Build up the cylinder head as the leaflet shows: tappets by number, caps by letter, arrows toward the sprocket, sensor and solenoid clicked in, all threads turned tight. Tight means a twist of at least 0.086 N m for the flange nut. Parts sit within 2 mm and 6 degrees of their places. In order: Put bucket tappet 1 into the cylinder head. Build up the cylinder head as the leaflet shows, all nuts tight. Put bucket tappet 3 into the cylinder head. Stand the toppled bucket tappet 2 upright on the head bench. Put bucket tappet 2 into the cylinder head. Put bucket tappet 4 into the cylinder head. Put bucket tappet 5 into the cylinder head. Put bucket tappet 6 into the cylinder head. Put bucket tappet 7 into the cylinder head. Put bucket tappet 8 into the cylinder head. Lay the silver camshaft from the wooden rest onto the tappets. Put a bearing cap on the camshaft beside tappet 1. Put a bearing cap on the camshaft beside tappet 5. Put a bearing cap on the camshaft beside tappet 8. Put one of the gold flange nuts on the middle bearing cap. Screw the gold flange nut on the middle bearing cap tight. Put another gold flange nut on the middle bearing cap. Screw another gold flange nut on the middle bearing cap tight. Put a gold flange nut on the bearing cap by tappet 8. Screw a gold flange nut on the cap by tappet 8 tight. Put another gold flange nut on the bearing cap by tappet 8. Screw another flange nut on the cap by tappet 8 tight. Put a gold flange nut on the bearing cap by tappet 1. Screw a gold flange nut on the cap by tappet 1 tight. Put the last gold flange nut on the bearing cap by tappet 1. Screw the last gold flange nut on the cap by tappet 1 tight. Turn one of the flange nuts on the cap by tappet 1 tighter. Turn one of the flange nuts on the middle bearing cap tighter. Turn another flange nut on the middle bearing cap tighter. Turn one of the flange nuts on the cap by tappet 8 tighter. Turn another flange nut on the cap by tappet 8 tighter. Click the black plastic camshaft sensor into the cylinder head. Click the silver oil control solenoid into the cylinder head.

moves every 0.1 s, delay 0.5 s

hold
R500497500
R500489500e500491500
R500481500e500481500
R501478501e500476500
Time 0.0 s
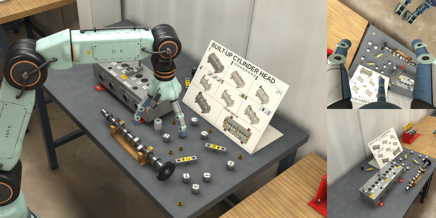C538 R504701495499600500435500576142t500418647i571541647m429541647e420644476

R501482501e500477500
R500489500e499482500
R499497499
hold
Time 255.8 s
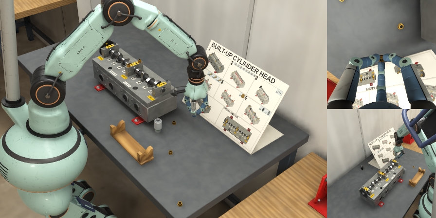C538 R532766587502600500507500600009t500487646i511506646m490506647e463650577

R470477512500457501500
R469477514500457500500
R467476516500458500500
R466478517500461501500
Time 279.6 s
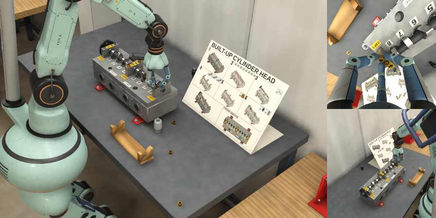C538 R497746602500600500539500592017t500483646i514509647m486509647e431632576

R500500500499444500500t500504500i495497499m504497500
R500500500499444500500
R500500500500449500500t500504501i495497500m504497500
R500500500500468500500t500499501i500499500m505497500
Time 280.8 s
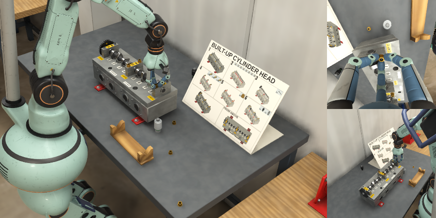C538 R497746602500600500400500510010t500486646i512507647m490505647e431632577

R500500500500558501500t500508496i488494493m510494494
R500500500500558501500i487494493
R500499500500558500500t500509496i488494493
R499500500500557500500
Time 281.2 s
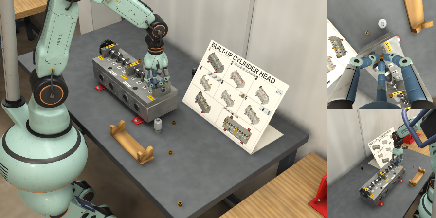C538 R497746602500600500416500554009t500487646i511506647m490506646e431632576

R499500500501559500500
R500499500501558500500
R500499501500557500500
R499500501500558500500
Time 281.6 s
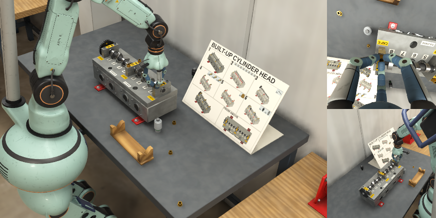C538 R497746601500600500499500600008t500487646i510507647m490505646e431632577

R499500501501559500500
R500499501501558500500
R500499501501558500500
R500500501501559500500
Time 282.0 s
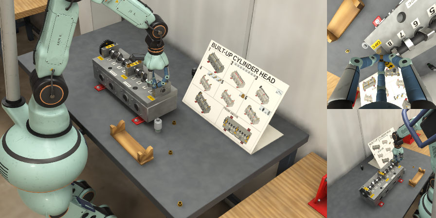C538 R497746601500600500577500564008t500487646i510507646m490505646e431632577

R500500501500558500500
R500499501500558500500
R500499501501558500500
R500500501501559500500
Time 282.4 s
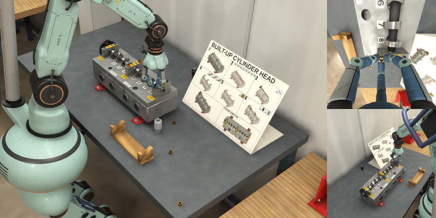C538 R497746601500600500600500491008t500488646i510507646m489505647e431632576

R500500501500558500500
R500499501500553500500
R500499501500534500500
Ri486496493m510491494
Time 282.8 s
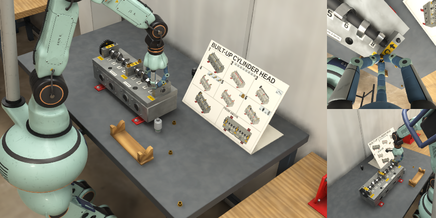C538 R497746601500600500556500417008t500488646i510507646m489506647e431632576

hold
hold
Rt500504498i493498497m505495497
Rt500499500i500499500m500500499
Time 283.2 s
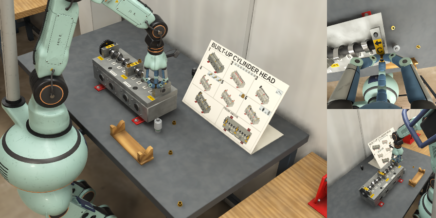C538 R497746601500600500479500402008t500488646i511506647m491508646e431632577

Rt500498500i502501500m498501500
Rt500496500i503502500m496502500
Rt500496500
Rt500497500
Rm498500500
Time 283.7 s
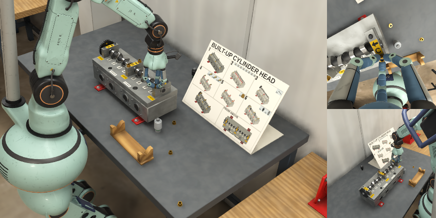C538 R497746602500600500475500403011t500488646i513507647m490509647e431632577

Rt500499500
R501495498t500497500i502501499m496500500
R501484497
R502483484500499500500
R506492463500496500500
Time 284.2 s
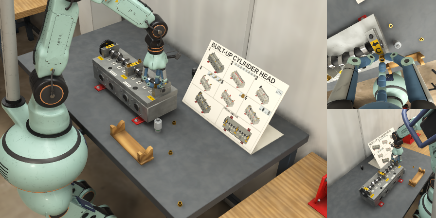C538 R497746602500600500475500403018t500483646i515509647m487510647e431632577

R510503449500493500500
R512510444500491500500
R511515443499489500500
R510518442499487500500
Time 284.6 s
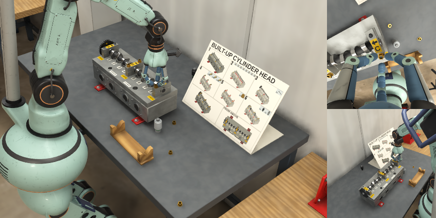C538 R498741596500600500476500403023t500481646i517510646m483510647e428631575

R510519444499487500500
R511521443499486499500
R511521444499486499500
R510522444498486500500
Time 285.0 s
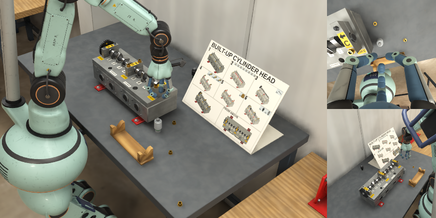C538 R502745575500600501488501401023t500480646i517510646m483510647e431631571

R510523444498485500500
R511524445499486500500
R511524445499487499500
R511524445499487499500
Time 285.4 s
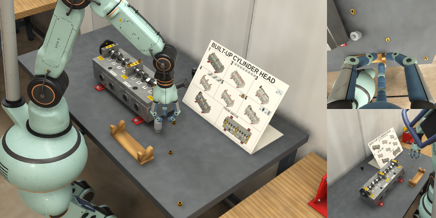C538 R507753551500600501509501400023t500480646i517510646m483510647e442635565

R510525446499488500500
R510527446499489500500
R510526449499491499500
R509526452499493499500
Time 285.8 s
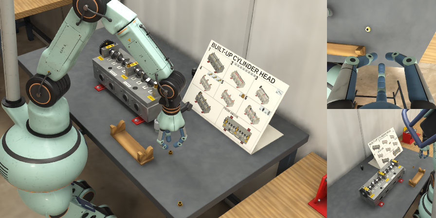C538 R511763526500600501529501404023t500480646i517510646m483510647e454641554

R507524461499495500500
R505520473
R504513485
hold
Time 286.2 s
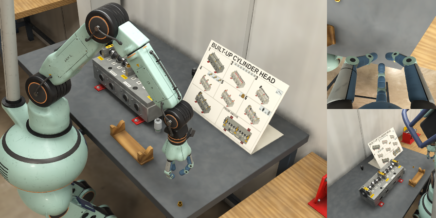C538 R516775503500600501545501411023t500480646i517510646m483510647e464652539

R500501499
hold
hold
R501507500t500502499i498499499m503498498
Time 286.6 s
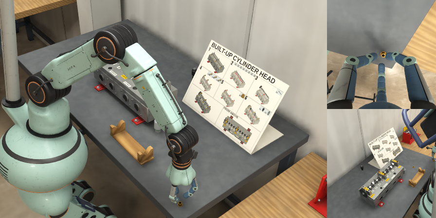C538 R518783490499600501549501413023t500480646i517510646m483510647e469661530

R501514500t500505498i493496497m508496497
R500515499t500501500i498499500m503499499
R500512499t500503499i496498498m505497498
R500506500t500498502i503502502m496502502
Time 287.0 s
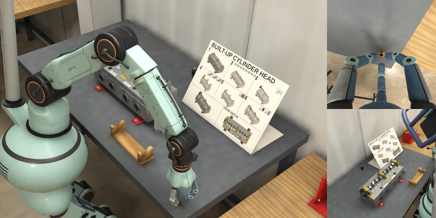C538 R518783490500600500549500413023t500480646i517510646m483510647e469661530

hold
Rt500498501m496502502
Rt500505500i497498501m503498501
hold
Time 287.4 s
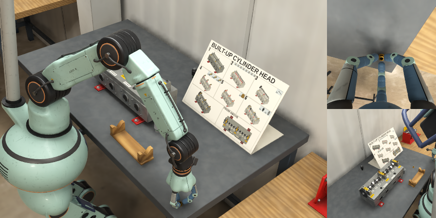C538 R518789489500600500549501413014t500484645i513507645m488507645e471664528

Ri496497500
Rt500505500i495497500m505497500
Rt500505500i495497500m505497500
Rt500502499i496498498m504498498
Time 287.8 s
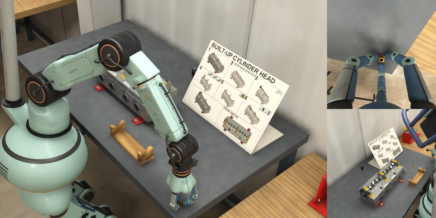C538 R518789490500600500549500413019t500483647i515509647m485509647e472664528

Rt500505497i492496495m508496495
Rt500506496i491495494m509495494
hold
hold
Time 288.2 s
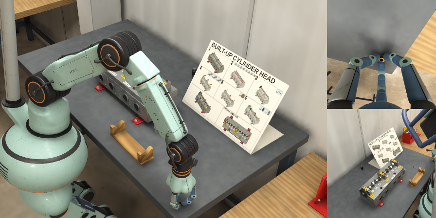C538 R518789489500600500549500413010t500488647i512507648m489507648e471664528

R499491505
R499481513500498500500
R498476529500485500500
R496476543500471500500
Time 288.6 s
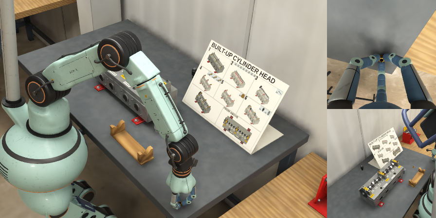C538 R518789490500600500549500413008t500488647i511506647m489506647e472664528

R496478548500463500500
R497479546500459500500
R497481543500457501500
R497483540500458501500
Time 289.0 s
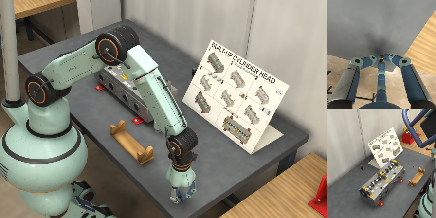C538 R518783496500600500557500418008t500488646i511506647m489506647e469658534

R497484539500457501500
R497485537500457500500
R497485536501457500500
R498486534501458501500
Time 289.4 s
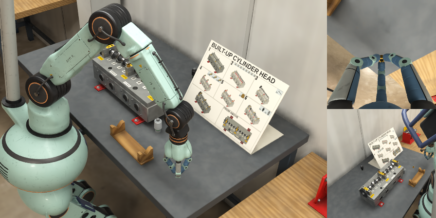C538 R516773516500600500593500464008t500488646i511506647m489506647e463649547

R498486534500457501500
R498487534500457500500
R497487534500457500500
R497487534500457500500
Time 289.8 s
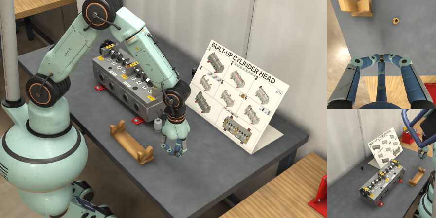C538 R515766533501600500596500529008t500488646i511506647m489506647e456643556

R497487534500457501500
R497488534500457501500
R498488533501458500500
R497487534501457500500
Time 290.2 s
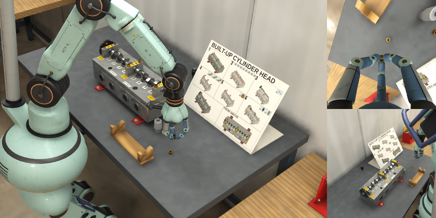C538 R514760547500600499558500581008t500488646i511506647m489506647e451639563

R497487535500457500500
R497488536500457500500
R498487538500458500500
R497486539500458500500
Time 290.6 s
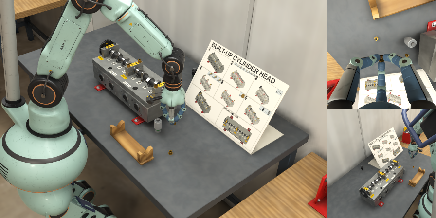C538 R512755563500600500496500600008t500488646i511506647m489506647e445636568

R497486542500457500500
R497486544500458501500
R497487548501461501500
R496489548501467500500
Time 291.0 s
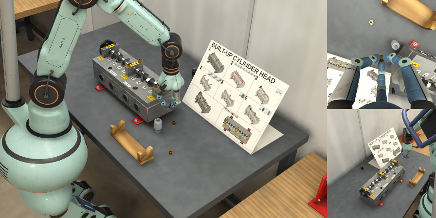C538 R511749578500600499436501576008t500488646i511506647m489506647e441635573

R496494538501480500500
R498500525
R500501512
R500501503
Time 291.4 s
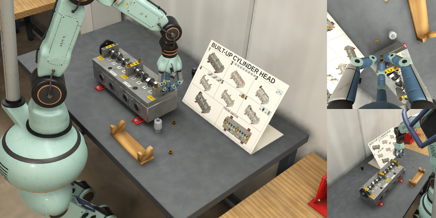C538 R509743598500600499403500523008t500488646i511506647m489506647e438635577

hold
hold
R500504500
R500508499
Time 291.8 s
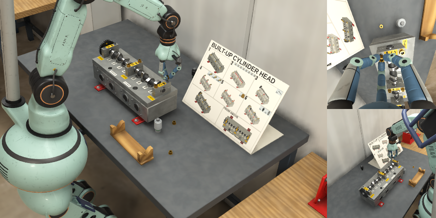C538 R508742610500600500400500505008t500488646i511506647m489506647e439635581

R500509499
R500507500m507495496
R500504500
hold
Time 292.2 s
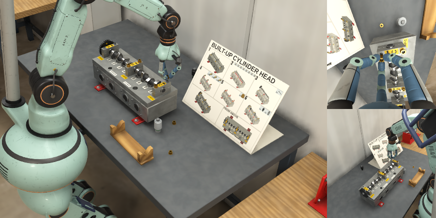C538 R508742610500600500400500506008t500488646i511506647m489506647e439636581

Ri493495496
hold
R500501500500504500500t500507496i492494495m509495495
R500500500500523500500t500508495i491494494m510494494
